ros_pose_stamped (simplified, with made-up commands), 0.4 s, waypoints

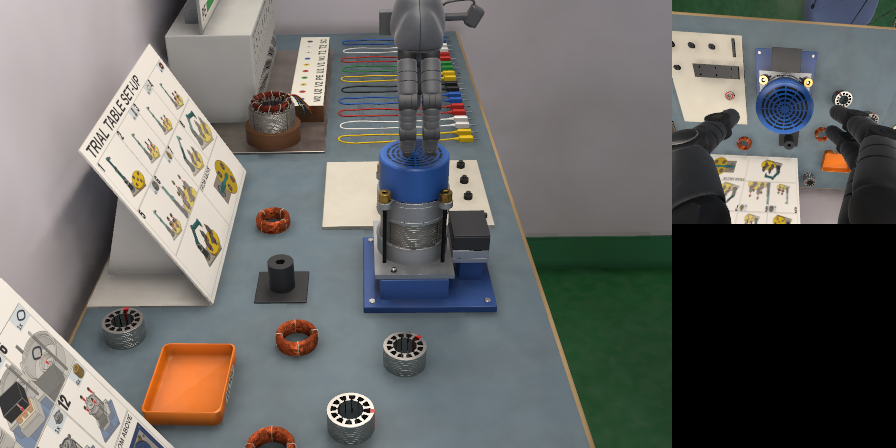R 666 -191 268, -1 0 -100, -35 94 0, 119, tips 0 -71 177, 15 70 178, -15 70 178. Base. Camera 383 782 727, 33 -78 -53, -93 -37 -3
pose: {position: {x: 0.6659, y: -0.1906, z: 0.2684}, orientation: {x: 0.175, y: -0.985, z: 0.001, w: 0.004}}
gripper: {position: 0.1189}
thumb: {thumb_x: 0.0000, thumb_y: -0.0714, thumb_z: 0.1769}
index: {index_x: 0.0152, index_y: 0.0700, index_z: 0.1780}
middle: {middle_x: -0.0152, middle_y: 0.0700, middle_z: 0.1780}
base: {forward: 0.0000, left: 0.0000, turn_left: 0.000}

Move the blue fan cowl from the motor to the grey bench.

pose: {position: {x: 0.6686, y: -0.1895, z: 0.1988}, orientation: {x: 0.176, y: -0.984, z: -0.003, w: 0.005}}
gripper: {position: 0.1195}
thumb: {thumb_x: 0.0000, thumb_y: -0.0718, thumb_z: 0.1768}
index: {index_x: 0.0152, index_y: 0.0704, index_z: 0.1780}
middle: {middle_x: -0.0152, middle_y: 0.0704, middle_z: 0.1780}
base: {forward: 0.0001, left: 0.0000, turn_left: 0.000}
